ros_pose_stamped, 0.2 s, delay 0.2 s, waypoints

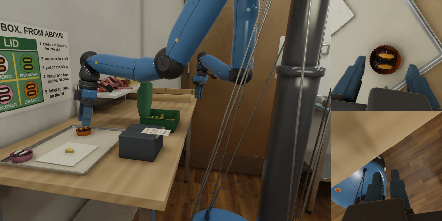R 295 -427 880, 8 -2 -100, -26 -97 0, 14. L 600 198 858, 11 13 -99, 78 -63 0, 65. Base. Camera 41 814 1100, 34 -91 -24, -94 -35 3
right_pose: {position: {x: 0.2948, y: -0.4274, z: 0.8797}, orientation: {x: 0.990, y: -0.131, z: 0.042, w: 0.004}}
right_gripper: {position: 0.0143}
left_pose: {position: {x: 0.6005, y: 0.1983, z: 0.8582}, orientation: {x: -0.899, y: -0.429, z: -0.077, w: 0.038}}
left_gripper: {position: 0.0654}
base: {forward: 0.0000, left: 0.0000, turn_left: 0.000}

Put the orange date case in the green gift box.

right_pose: {position: {x: 0.2950, y: -0.4268, z: 0.8799}, orientation: {x: 0.990, y: -0.131, z: 0.045, w: 0.008}}
left_pose: {position: {x: 0.6019, y: 0.2016, z: 0.8386}, orientation: {x: -0.900, y: -0.428, z: -0.078, w: 0.036}}
left_gripper: {position: 0.0624}
base: {forward: 0.0001, left: -0.0003, turn_left: 0.000}
